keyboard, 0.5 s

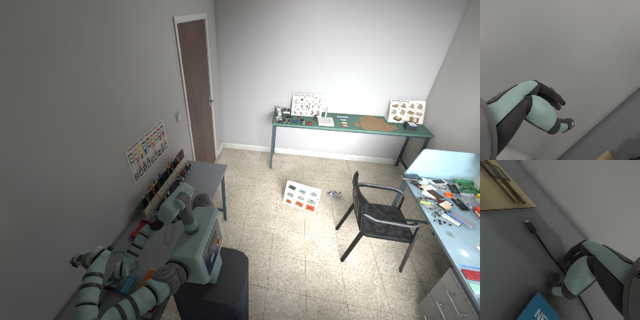R -747 1371 715, 0 100 -9, -100 0 5, 8, tips 15 25 90, 15 54 91, 5 36 62. L -738 1003 636, -33 94 8, 92 34 -19, 28, tips 13 -19 104, 17 -60 106, 4 -60 105. Base. Camera 2147, -1 55 83, 100 1 0

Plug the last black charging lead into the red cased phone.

R> d1 r25 w4 x4 thumb 0 4 -2 index 1 -6 -2 middle 0 0 -1
